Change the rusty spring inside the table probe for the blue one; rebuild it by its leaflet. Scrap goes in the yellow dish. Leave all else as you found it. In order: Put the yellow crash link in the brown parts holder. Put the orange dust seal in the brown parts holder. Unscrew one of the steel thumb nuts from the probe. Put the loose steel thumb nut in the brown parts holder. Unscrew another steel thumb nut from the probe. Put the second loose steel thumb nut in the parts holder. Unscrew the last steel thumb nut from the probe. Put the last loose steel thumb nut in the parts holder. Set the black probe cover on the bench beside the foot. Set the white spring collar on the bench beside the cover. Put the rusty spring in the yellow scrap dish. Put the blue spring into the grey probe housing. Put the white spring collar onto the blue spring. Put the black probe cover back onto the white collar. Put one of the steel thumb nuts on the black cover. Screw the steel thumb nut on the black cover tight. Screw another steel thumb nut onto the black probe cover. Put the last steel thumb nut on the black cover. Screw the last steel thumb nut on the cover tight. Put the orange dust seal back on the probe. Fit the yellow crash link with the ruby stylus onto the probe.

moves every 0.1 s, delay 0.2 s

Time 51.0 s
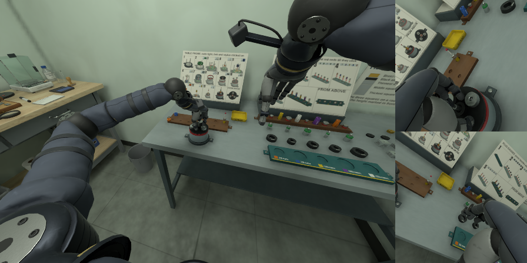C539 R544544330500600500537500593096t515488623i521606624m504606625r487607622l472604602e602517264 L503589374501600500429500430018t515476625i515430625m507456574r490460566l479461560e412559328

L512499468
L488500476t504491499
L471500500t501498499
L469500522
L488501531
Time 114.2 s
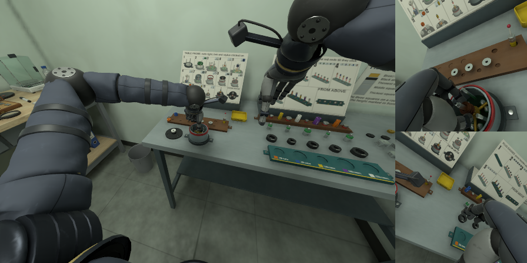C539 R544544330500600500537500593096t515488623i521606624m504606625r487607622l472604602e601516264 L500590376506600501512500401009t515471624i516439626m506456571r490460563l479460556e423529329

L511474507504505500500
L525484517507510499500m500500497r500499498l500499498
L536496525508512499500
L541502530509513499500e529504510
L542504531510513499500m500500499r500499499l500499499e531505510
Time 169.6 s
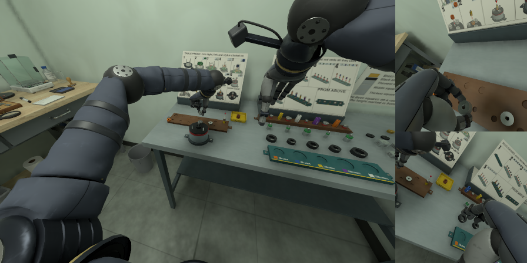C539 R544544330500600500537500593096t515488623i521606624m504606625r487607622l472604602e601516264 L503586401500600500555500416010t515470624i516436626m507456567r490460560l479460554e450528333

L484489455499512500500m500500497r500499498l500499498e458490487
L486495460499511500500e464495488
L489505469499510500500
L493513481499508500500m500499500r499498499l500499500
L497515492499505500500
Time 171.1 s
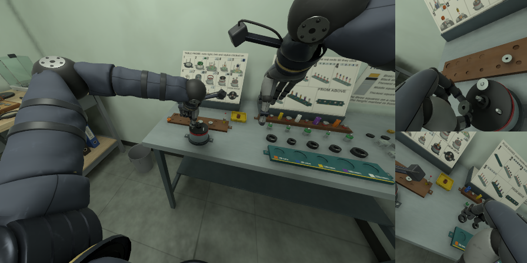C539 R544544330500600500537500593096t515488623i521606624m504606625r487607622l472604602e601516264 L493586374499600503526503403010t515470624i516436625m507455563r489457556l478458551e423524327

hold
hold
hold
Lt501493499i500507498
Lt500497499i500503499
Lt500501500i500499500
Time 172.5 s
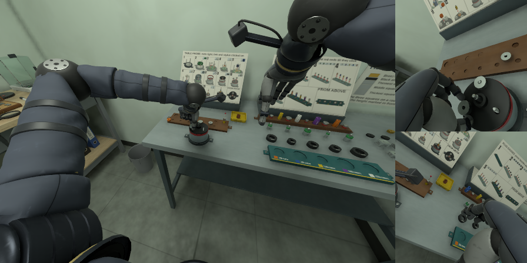C539 R544544330500600500537500593096t515488623i521606624m504606625r487607622l472604602e601516264 L493589374499600503526503403017t515475624i516431625m507456566r490458558l478459553e423525327

L486500508m500500502r500500504l500500502e488501496
L479500499m500500502r500500502e481500492
L486500484t500491499r500500502l501500502
L503500474r500500502
L526499485t500499500m500500501r500500502l501500502
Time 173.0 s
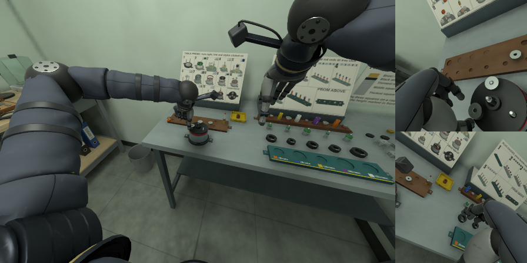C539 R544544330500600500537500593096t515488623i521606624m504606625r487607622l472604602e601516264 L487589375500600500526500403020t515477624i516430626m506456572r490459564l478460557e419526326

L540499503i499500500m500500501
L527501520e528497509
L504501526t500501500i501508499m500501501l500501501
L475499515i500503499
L460500496i500501500
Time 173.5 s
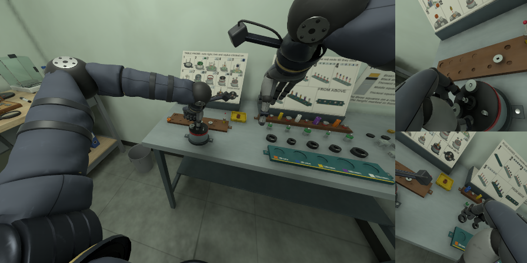C539 R544544330500600500537500593096t515488623i521606624m504606625r487607622l472604602e601516264 L497589375499600500526500403018t515475624i515429626m506456573r490459566l479460559e427524328

L471500480m500500501
L495500474t492492499e491496495
L525500485t498497500e520491505
L540500504t500499500e537492511
L527500521
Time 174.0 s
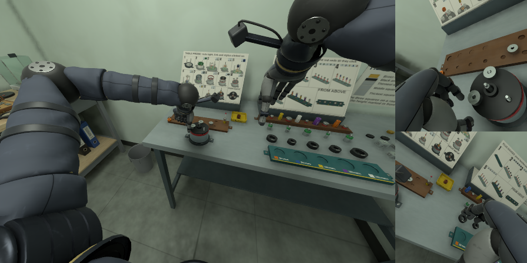C539 R544544330501600500537500593096t515488623i521606624m504606625r487607622l472604602e602516264 L490589370500600501526500403017t514476624i515430626m506457574r490459566l478461560e418526325

L504500526i502507499
L474500514
L459500496i500501500
L472500480500500500500e471501489
L495500474t492492499e492496495
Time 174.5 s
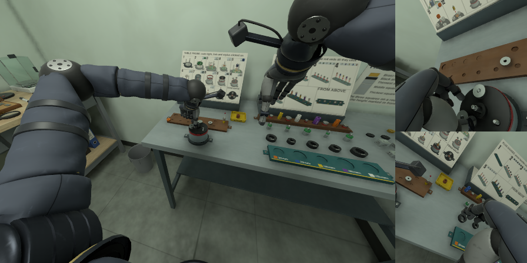C539 R544544330500600500537500593096t515488623i521606624m504606625r487607622l472604602e601516264 L492589377500600500525500403022t523481625i516431625m506457574r490459566l478461560e424525328

L524501485t498498500e520492505
L540500504
L528500521t501500500
L504500526
L474499514
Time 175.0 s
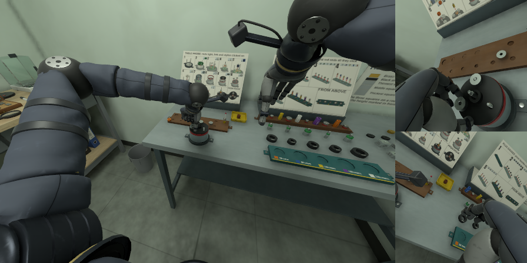C539 R544544330500600500537500593096t515488623i521606624m504606625r487607622l472604602e601516264 L498589372500600500526500403019t514476625i515427626m506457574r490459566l478461560e425524327

L459499496
L472500480e472501489
L495501474t492491499e492496495
L525501485t498498500e520491505
L540500504
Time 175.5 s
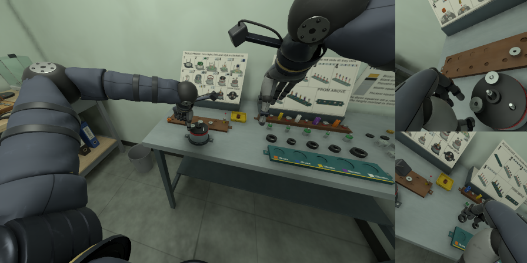C539 R544544330500600500537500593096t515488623i521606624m504606625r487607622l472604602e602516264 L488589372500600500526500403018t516477625i515431626m506457574r490459566l478461560e418526325

L527500520t501501500
L504500526t501500500
L474499515
L460499496
L472500479e471500488
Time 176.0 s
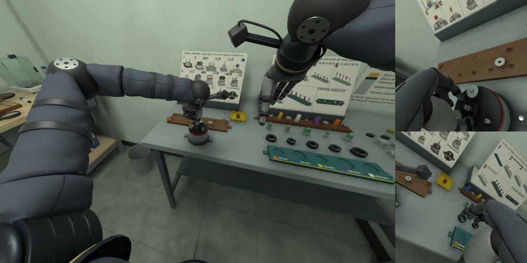C539 R544544330500600500537500593096t515488623i521606624m504606625r487607622l472604602e601516264 L495589378499600500526500403018t515477625i515430626m506457574r490459566l478461560e427525328

L495501474t492491499
L524501485t498497499
L540500504t500499500
L527500521t501501500
L504500526
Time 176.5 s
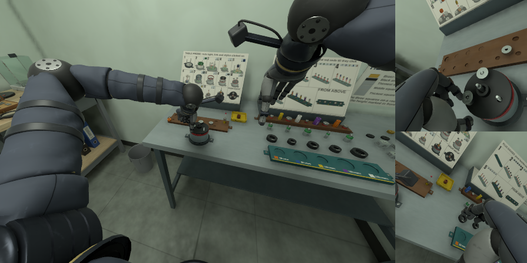C539 R544544330500600500537500593096t515488623i521606624m504606625r487607622l472604602e602516265 L493589371500600501526501403019t514475624i514425626m506456574r490459566l478461560e421525326

L475500514e480504495
L460500496e464504488
L472500479e471500488
L495500474t492491499
L524500486t498497500
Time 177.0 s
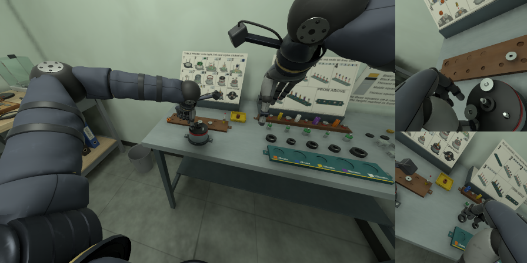C539 R544544330500600500537500593096t515488623i521606624m504606625r487607622l472604602e601516265 L488589375500600500526500403022t518480625i515431626m506457574r490459566l478461560e420526327

L540500504t500499500
L527501520
L504501525
L475500514e480503494
L460499496e464502487
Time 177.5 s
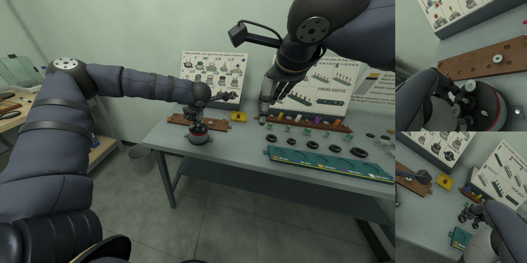C539 R544544330500600500537500593096t515488623i521606624m504606625r487607622l472604602e601516264 L497589375499600500526500403017t515475625i515430626m506457574r490459566l478461560e427525328

L472500480
L495500474t493492499
L524501485
L540500504t500499500
L527500521
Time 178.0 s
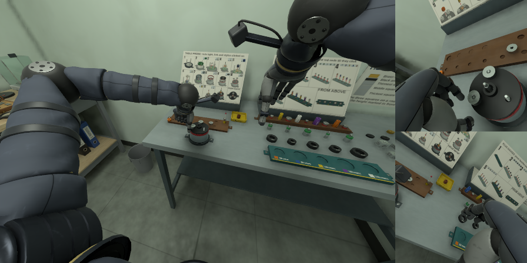C539 R544544330501600500537500593096t515488623i521606624m504606625r487607622l472604602e602516264 L490589370500600500526500403017t515476625i515431626m506457574r490459566l478461560e418526325

L504500526e508501503
L475500514e481502494
L460499496
L471501480
L495501474t492492499
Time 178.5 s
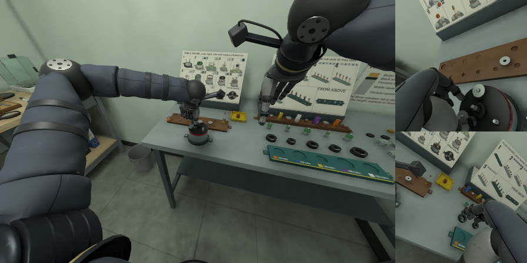C539 R544544330500600500537500593096t515488623i521606624m504606625r487607622l472604602e601516264 L492589377500600500525500403023t523481625i515431626m506457574r490459566l478461560e424525328

L525501485t498498499
L540500504e538492512
L527500520e528496509
L504500526e507502503
L474500515t501500500e480506495
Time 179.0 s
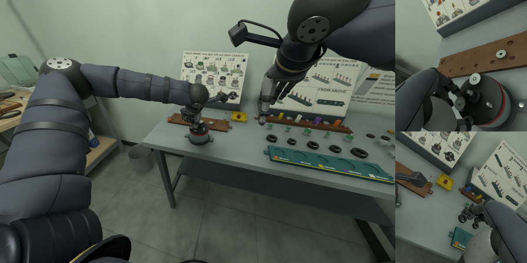C539 R544544330500600500537500593096t515488623i521606624m504606625r487607622l472604602e601516264 L498589372500600500526500403018t514475624i515428626m506457574r490459566l478461560e425524328

L460500496e463505488
L472500479
L495500474t492491499
L524501486t498497500
L539500502t499500500
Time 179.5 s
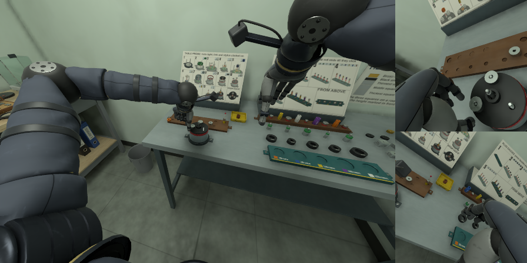C539 R544544330500600500537500593096t515488623i521606624m504606625r487607622l472604602e602516265 L488589372500600500526500403018t516477624i515431626m506457574r490459566l478461560e418526325

L525500512t501501500
L503500512
L488500506
L485500500e488500496
L491500498e492497496
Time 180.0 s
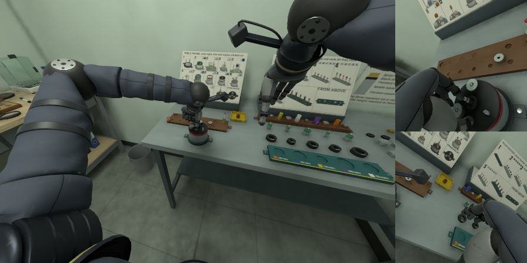C539 R544544330500600500537500593096t515488623i521606624m504606625r487607622l472604602e601516264 L496589374499600500526500403017t515476624i515430626m506457574r490459566l478461560e426525328

hold
hold
hold
L498499508
L494499514
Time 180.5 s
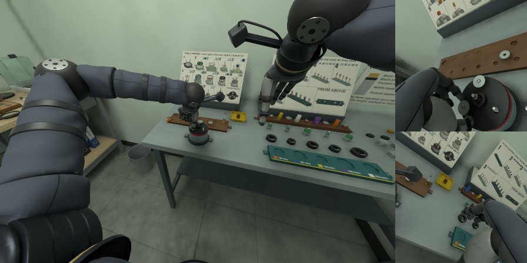C539 R544544330500600500537500593096t515488623i521606624m504606625r487607622l472604602e601516264 L493590374500600500526500403017t515476624i515431626m506457574r490459566l478461560e423525327

L486500508
L480501498t500494500
L486501484t499490499
L502500475
L526499485t500499500
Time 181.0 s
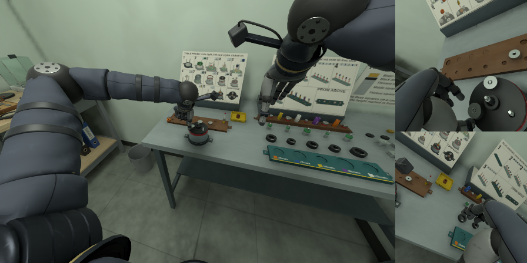C539 R544544330500600500537500593096t515488623i521606624m504606625r487607622l472604602e601516264 L487590375500600500526500403019t515478625i515431626m506457574r490459566l478461560e418526326

L540500503e539492512
L527501520e528496509
L503501526t500501500i502508499e507502503
L474500515i500502500e479506495
L460499497e463506488
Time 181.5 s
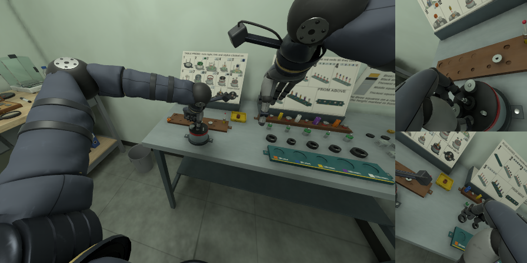C539 R544545330500600500537500593096t515488623i521606624m504606625r487607622l472604602e601516264 L497590375499600500526500403017t515475625i515430626m506457574r490459566l478461560e427524328

L472500480e471502489
L495500474t492491499e491498495
L524501485t498497499e520493506
L540500503t500499500
L527500520
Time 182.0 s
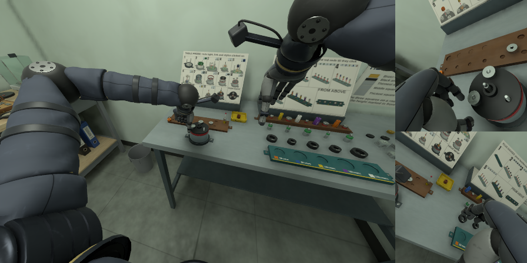C539 R544544330501600500537500593096t515488623i521606624m504606625r487607622l472604602e602516264 L490590370500600500526500403017t514476624i515431626m506457574r490459566l478461560e418526325

L504501526i502507499
L475500515i500502499
L460499496
L472500480e471500488
L495501474t492491498i500499500
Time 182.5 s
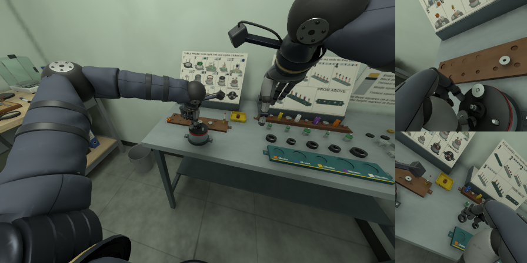C539 R544545330500600500537500593096t515488623i521606624m504606625r487607622l472604602e601516264 L492590377500600500525500403023t522482625i515431625m506457574r490459566l478461560e424526328

L524500485t498497499
L539500504
L527500521t501501500
L504500526i501507500
L475500514i500502500e481502494
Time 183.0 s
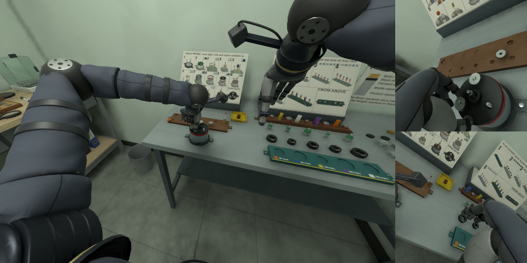C539 R544544330500600500537500593096t515488623i521606624m504606625r487607622l472604602e601516264 L497590372500600500526500403018t514475624i515427625m506457574r490459566l478461560e425525328

L460500496
L472500480
L495500474t493491499
L524501486t498497500
L540500504t500499500
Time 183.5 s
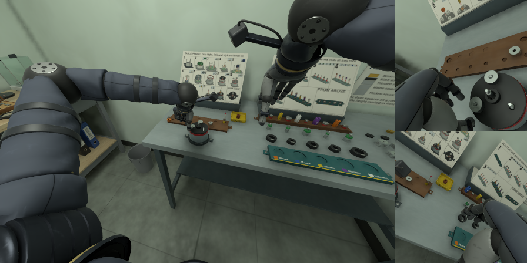C539 R544544330500600500537500593096t515488623i521606624m504606625r487607622l472604602e602516265 L488590372500600500526500403019t516477624i515431625m506457574r490459566l478461560e418526326

L527500520e529497509
L504500526i501507499e508501503
L475499515i500502500e480504495
L459500496e463505488
L471500480
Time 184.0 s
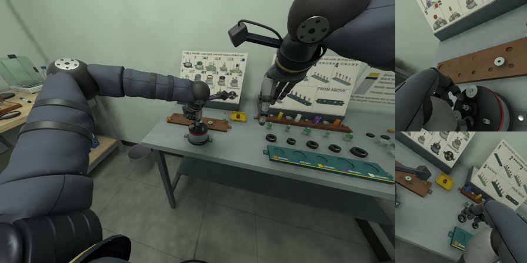C539 R544544330500600500537500593096t515488623i521606624m504606625r487607622l472604602e601516264 L496590378499600500526500403019t515478624i515431625m506457574r490459566l478461560e427525329

L495500474t492491499
L525501485t498497500
L540500503t500499500
L527500520t500501500e528497509
L504500526e508501503
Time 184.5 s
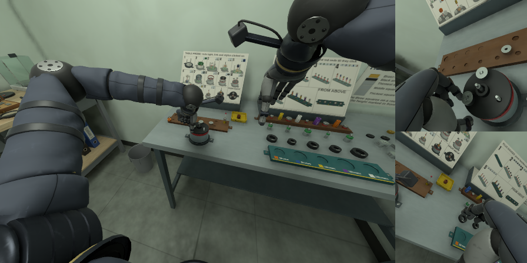C539 R544544330500600500537500593096t515488623i521606624m504606625r487607622l472604602e602516265 L493590371500600500526500403019t514475624i514425626m506456574r490459566l478461560e421525327

L475500515t500501500e480504495
L460500496
L471500480t496497500
L493501474t491492499
L524500485t498497500
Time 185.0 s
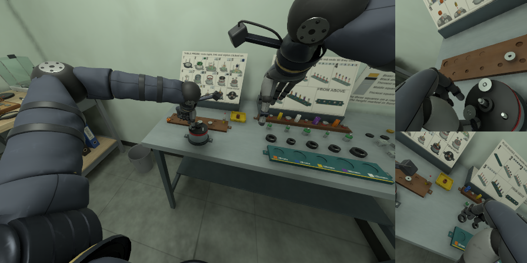C539 R544544330500600500537500593096t515488623i521606624m504606625r487607622l472604602e601516264 L488590375500600500526500403022t520481625i515431626m506457574r490459566l478461560e420526327

L540500502e537492511
L526500512
L503500512
L487499507
L484500500
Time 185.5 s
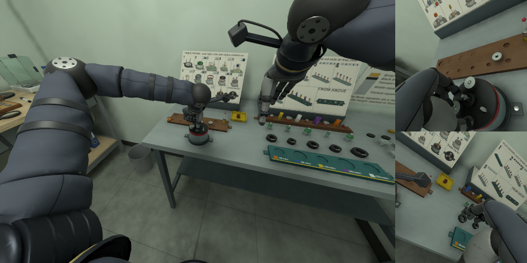C539 R544544330500600500537500593096t515488623i521606624m504606625r487607622l472604602e600516264 L497590373499600500526500403018t515476625i515430626m506457574r490459566l478461560e426524328

L491500498
hold
hold
hold
L499489500
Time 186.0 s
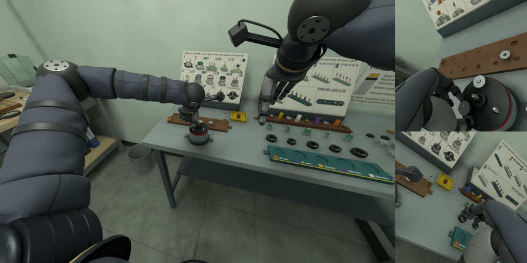C539 R544544330500600500537500593096t515488623i521606624m504606625r487607622l472604602e601516264 L493590374500600500526500403017t515476625i515431626m506457574r490459566l478461560e423525327

L500477501500502500500
L506471507500507500500e499489495
L513474514500511500500
L521488525500513500500
L528503534500514500500
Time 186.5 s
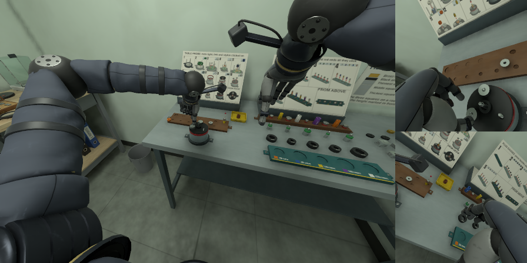C539 R544544330500600500537500593096t515488623i521606624m504606625r487607622l472604602e602516264 L495580376500600500519500402017t515476625i515431626m506457574r490459566l478461560e423523326

L532510538500513500500e530509513
L533512538500513500500e532510512
L531517535501514499500e530515512
L527523531501515499500
L519529522501513499500
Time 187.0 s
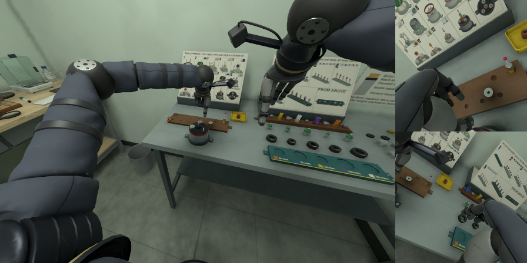C539 R544545330500600500537500593096t515488623i521606624m504606625r487607622l472604602e601516264 L510583394499600499494499400017t515476625i515431626m506457574r490459566l478461560e436526331

L510532513501511499500
L504526505501507499500
L501517501501504500500
L500508499
L500504499
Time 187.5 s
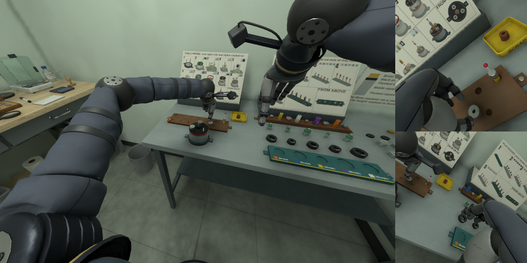C539 R544545330500600500537500593096t515488623i521606624m504606625r487607622l472604602e602516264 L517597403500600500475500403017t515476625i515431626m506457574r490459566l478461560e443536335

hold
L500500500
L500500500t500501500i500499500
L500505500
L501511500
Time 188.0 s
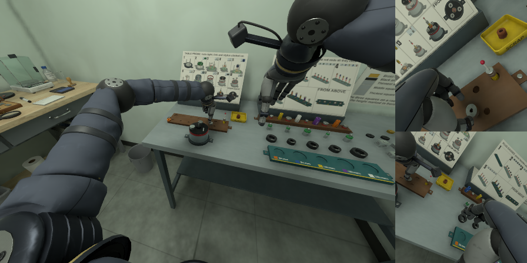C539 R544545330500600500537500593096t515488623i521606624m504606625r487607622l472604602e602516264 L517599403500600500474500404017t515476625i515431626m506457574r490459566l478461560e443537336

L500512500
L500510500e501502500
L500508500e501499499
L500506499
hold
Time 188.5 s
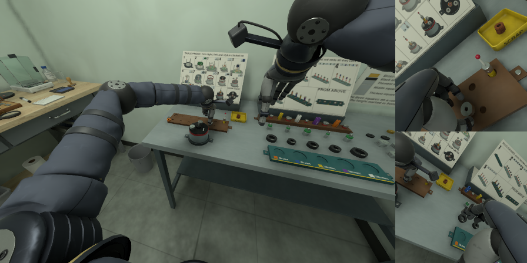C539 R544544330500600500537500593096t515488623i521606624m504606625r487607622l472604602e602516264 L517603403500600500474500404018t515476625i515430626m506456574r490459566l478461560e444539336

L500502500
hold
hold
Lt500494500i500505500
Li500506500
Lt500494500i500506500
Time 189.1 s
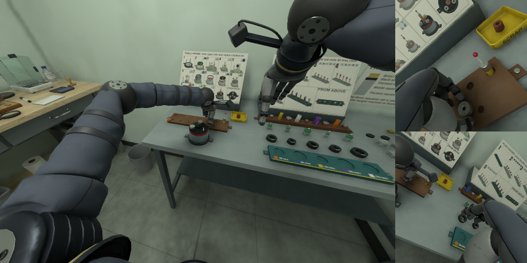C539 R544544330500600500537500593096t515488623i521606624m504606625r487607622l472604602e601516264 L517605403500600500474500404018t515476625i515430626m506456574r490459566l478461560e444539336

Lt500494500i500506500
Lt500497499i500503499
Lt501493498i501507498m500500498r500500499l501499499
Lt501489496i502511496m500500497r500500497l501500497
Lm500500497l501500497
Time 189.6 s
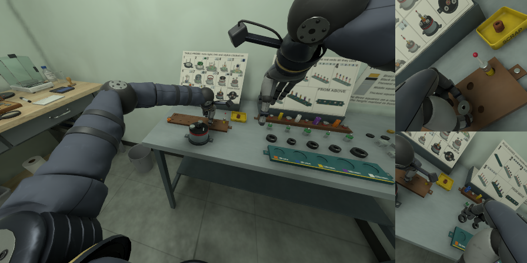C539 R544544330500600500537500593096t515488623i521606624m504606625r487607622l472604602e601516264 L517605403500600500474500404010t515471625i515435626m506456574r490459566l478461560e444539336

L499498499t501489497i502511497m500500497r500500497l501500497
L499491499500501499500m500500497r500500497l501499497
L500480499500503499500m500500497
L500468498500507500500m500500497r500500497l500500498
L498460494500510500500m500500497l500500498
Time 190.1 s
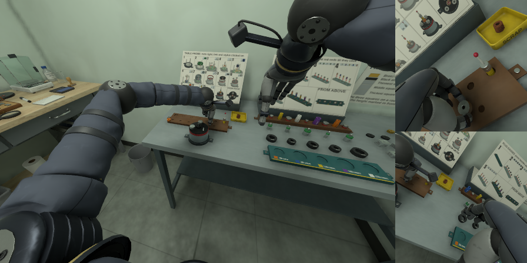C539 R544544330500600500537500593096t515488623i521606624m504606625r487607622l472604602e601516264 L517603403500600500473500404009t515470624i516436625m506456570r490460562l479461556e443539336

L494460484500513500500m500500497r500499497l500500498
L490465473500515500500e472484491
L487474463499515500500m500500497r500499498l500499498
L484483457499514500500
L484488455500513500500
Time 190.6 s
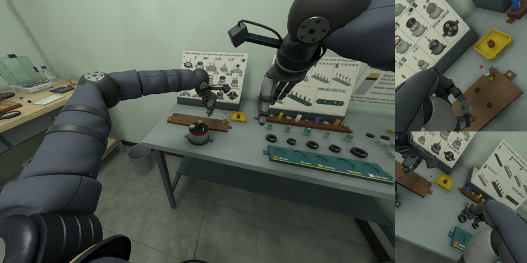C539 R544544330500600500537500593096t515488623i521606624m504606625r487607622l472604602e601516264 L515585396500600501455501411009t515470624i516436625m507456565r490459558l479460553e434532333

L485491457500512500500m500499499r500499499l500499499e467498486
L488501464499512500500
L491510474499511501500
L495515487499508501500
L498514496499504500500
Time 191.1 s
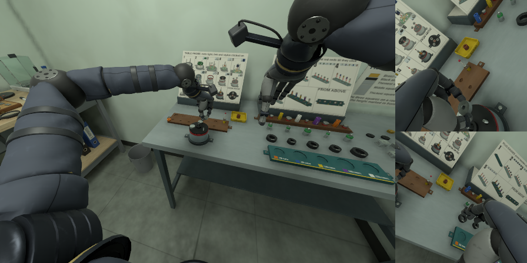C539 R544544330500600500537500593096t515488623i521606624m504606625r487607622l472604602e602516264 L507579374501600501435501424010t515470624i516436625m507455563r490458556l478458551e416531326

L500509500
hold
hold
hold
L500503499500500501500
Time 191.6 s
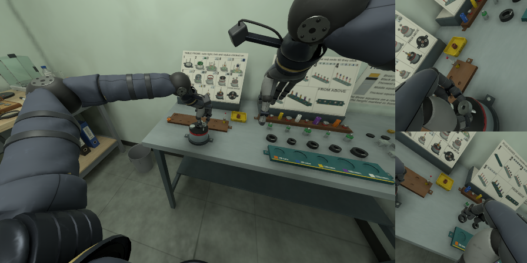C539 R544544330500600500537500593096t515488623i521606624m504606625r487607622l472604602e601516264 L506584371500600500429500429010t515470624i516436625m507455563r490458556l478458551e413534325

L500507498501500502500
L500508498
L500506499
L500506500
L500507500
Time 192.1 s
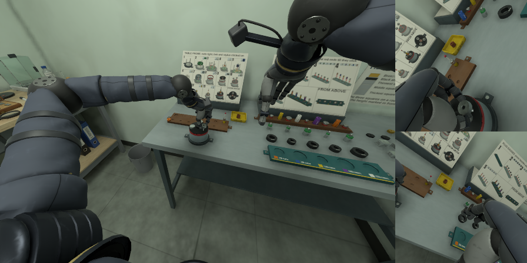C539 R544544330500600500537500593096t515488623i521606624m504606625r487607622l472604602e601516264 L506586370499600501429500429010t515470624i516436625m507455563r490458556l478458551e413534326

hold
L500501499t502489497r499499499
hold
hold
Lt502492498i501508498
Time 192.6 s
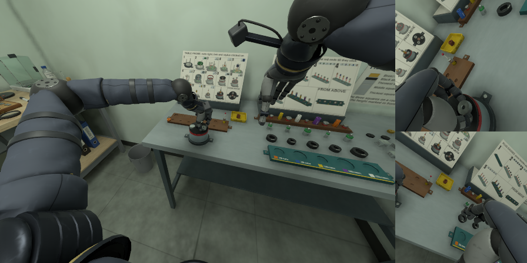C539 R544544330500600500537500593096t515488623i521606624m504606625r487607622l472604602e601516264 L506589370499600501429500429010t515470624i516436625m507455563r490457556l478458550e413535326

Lt500497499i500503499
Lt500501500i500499500
Lt500502500i500498500
L500500500t500503500i500497500
Lt500504500i500497500
Lm500500501r500500501
Lm500501505r500501502l500500503
L499500499m500502507r500502506l500501503
L495500495499500499500i499500500m500502507r500501504l501502506
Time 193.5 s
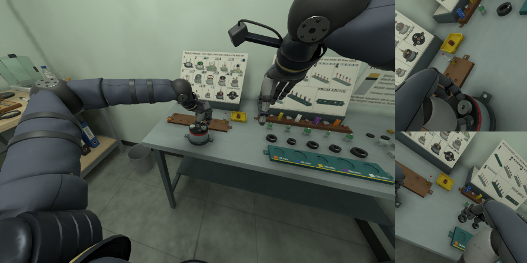C539 R544544330500600500537500593096t515488623i521606624m504606625r487607622l472604602e601516264 L506589370499600501429500429017t515475624i516431626m507455563r490457556l478458551e413535326

L492499491m500500506r500501506l501501503
L501499485r500501505l501502503e496496497
L512500484r500501503l501501503e507493502
L521500497i501509499r500500502e518494508
L521500515i501504499e522497510
